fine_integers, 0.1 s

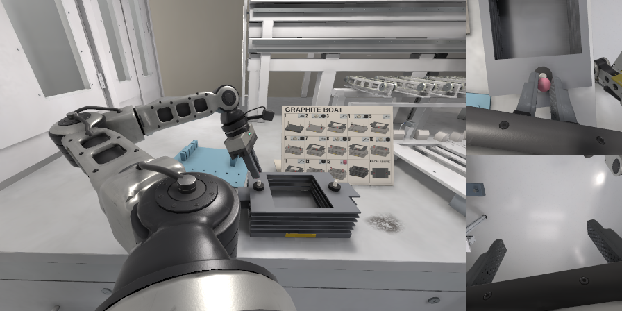R 160 -554 1023, 0 0 -100, 0 100 0, 110. L 223 502 979, 37 -22 -90, -51 -86 0, 17. Base. Head 77 28. Camera 61 89 1261, 20 86 -47, 97 -23 0
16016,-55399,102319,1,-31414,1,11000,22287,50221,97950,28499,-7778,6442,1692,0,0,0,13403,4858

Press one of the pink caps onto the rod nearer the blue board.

16012,-55401,102316,-3,-31414,2,11000,23090,49718,97534,28496,-7789,6448,0,-8,1,2,13381,4858
